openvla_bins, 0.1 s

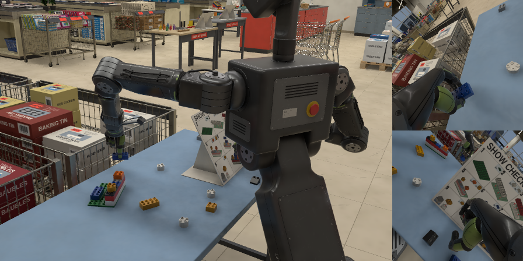R 207 104 1590, -2 94 35, -96 -12 26, 26, tips 16 18 106, 16 76 108, 6 43 74, -10 40 67, -21 39 60. L -309 94 1613, -2 94 35, 18 35 -92, 25, tips 15 -27 124, 24 -67 125, 6 -68 125, -10 -41 57, -22 -41 52. Base. Camera 748, 2 -94 -35

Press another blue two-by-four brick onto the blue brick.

128 128 128 128 128 128 71 128 128 128 128 128 128 128 128 128 128 128 128 128 128 128 127 129 121 128 119 124 28 128 128 128 128 128 128 128 128 128 128 128 128 128 128 128 128 128 128
